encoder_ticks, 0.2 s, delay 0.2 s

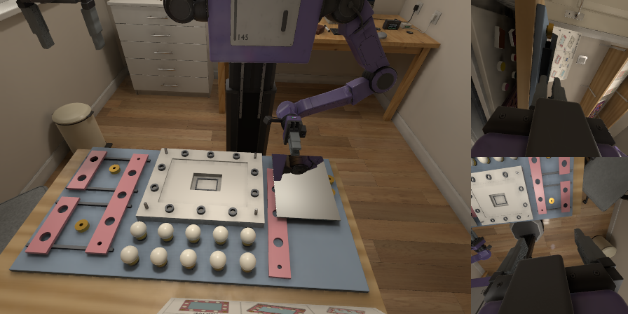R joints 170 -8 -36 104 38 -86 -14, 405 -424 1203, 0 0 -100, 0 -100 0, 94. L joints 11 46 91 118 130 -99 -132, 352 113 856, 100 -7 0, 0 0 100, 14. Torso joints 790. Base. Camera 942 -109 1398, -71 3 -70, 2 100 3
3977,1958,1637,3235,2481,1072,1887,94,2178,2574,3079,3386,3526,927,550,14,790,0,0,2048

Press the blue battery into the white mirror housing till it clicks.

3976,1958,1637,3234,2481,1072,1888,94,2217,2556,3102,3360,3559,965,534,14,790,0,0,2048
